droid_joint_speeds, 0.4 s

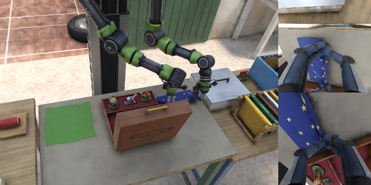R joints -47 35 48 30 -97 62, 437 220 39, 12 0 -99, 95 -28 11, 0, tips 0 -5 142, 12 5 144, -12 5 144. L joints 31 -2 99 20 -73 142, 436 403 36, -15 0 -99, 98 -11 -15, 0, tips 0 3 141, 12 -7 144, -12 -6 145. Torso joints 716. Base. Camera 1184 -293 985, -65 28 -71, 32 94 9

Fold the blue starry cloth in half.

[0.03, 0.09, -0.24, 0.01, 0.11, -0.10, 1.00, 0.000, 0.000, 0.000, 0.000, 0.000, 0.000, 0.000, 0.000, 0.000, -0.03, 0.05, -0.14, -0.03, 0.05, 0.01, 1.00, 0.000, 0.000, 0.000, 0.000, 0.000, 0.000, 0.000, 0.000, 0.000, 0.000, 0.000, 0.000, 0.000]
